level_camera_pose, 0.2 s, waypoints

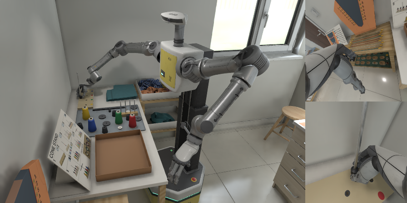R -623 908 1706, -23 89 -40, -87 0 50, 31, tips 15 27 134, 25 74 135, 7 74 135, -11 44 71. L 133 734 687, 0 100 0, 67 0 74, 104, tips 9 10 133, 25 -112 135, 6 -113 135, -11 -113 131. Base. Camera 948, 1 49 87, 100 -2 0
R344727676477589460413500550031t500500500i500500500m500500500r500500500 L533684422500600500567500574104t500500500i500500500m500500500r500500500 B500500500

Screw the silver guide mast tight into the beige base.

R344727677477588459413500549031m500501500
